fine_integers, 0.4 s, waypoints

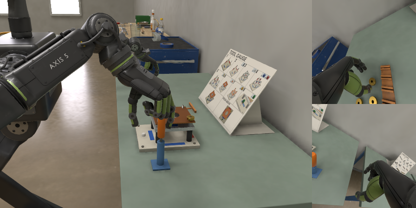R 394 -400 248, 1 0 -100, 97 -26 1, 41, tips 15 9 124, 15 85 126, 7 44 74, -10 40 66, -22 39 60. L 519 600 62, 0 0 -100, -87 -50 0, 46, tips 15 -16 124, 24 -77 125, 6 -78 125, -10 -40 66, -22 -39 60. Base. Camera 318 -952 517, 14 92 -37, 99 -14 2
39368,-39979,24767,24859,19122,127,4069,1483,852,12446,1463,8475,12551,651,4368,7430,-967,4040,6592,-2159,3930,5985,51922,60024,6231,27196,-15673,71,4628,1522,-1621,12439,2403,-7739,12494,643,-7759,12521,-1032,-4015,6568,-2157,-3875,5961,0,0,0

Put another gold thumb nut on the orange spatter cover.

39384,-39975,24762,24859,19120,135,4050,1423,867,12447,1466,8478,12549,652,4369,7441,-967,4040,6597,-2145,3931,5996,51214,59800,1604,27267,-15700,30,4630,1526,-1629,12441,2401,-7791,12494,647,-7792,12517,-1037,-4051,6590,-2113,-3887,5947,4,-9,-5
